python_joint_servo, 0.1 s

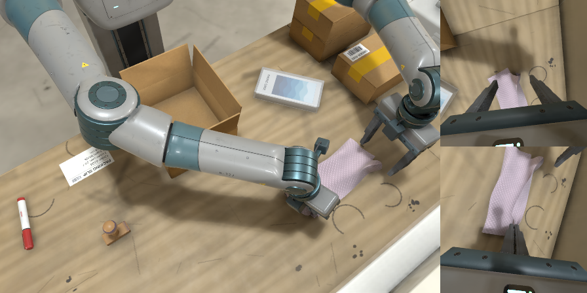R joints 88 3 -103 51 103 -59 -58, 793 73 27, 16 32 -94, 96 18 22, 3. L joints 83 27 -77 55 -101 93 111, 789 281 66, 1 0 -100, 99 -11 1, 90. Torso joints 663. Camera 884 -258 809, -40 27 -88, 57 82 -1
right.servo_j([1.536, 0.054, -1.801, 0.889, 1.805, -1.022, -1.009])
right.gripper.move(0.003)
left.servo_j([1.440, 0.466, -1.350, 0.954, -1.767, 1.617, 1.930])
left.gripper.move(0.090)
torso.move(0.663)

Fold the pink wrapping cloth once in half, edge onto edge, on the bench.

right.servo_j([1.535, 0.052, -1.802, 0.886, 1.805, -1.024, -1.011])
right.gripper.move(0.001)
left.servo_j([1.444, 0.450, -1.354, 0.919, -1.766, 1.622, 1.902])
